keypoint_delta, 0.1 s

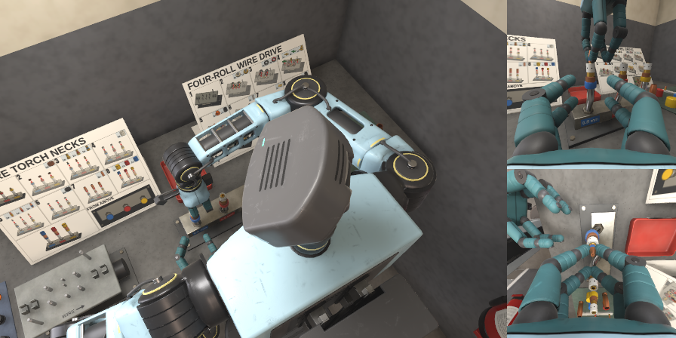R -165 902 413, 0 100 0, -47 0 88, 3, tips 18 -8 130, 19 11 131, -19 4 130, -19 -6 130. L -173 959 336, -11 -22 97, 99 0 11, 42, tips 19 29 131, 19 -30 132, -19 -29 131, -19 29 131. Base. Camera 1079, -2 86 50, 100 2 0

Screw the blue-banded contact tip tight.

R501499492491499504508499500t500517491i500474485m500476485r500524485 L500500500495500499504500500t500500500i500500500m500500500r500500500 B500500500
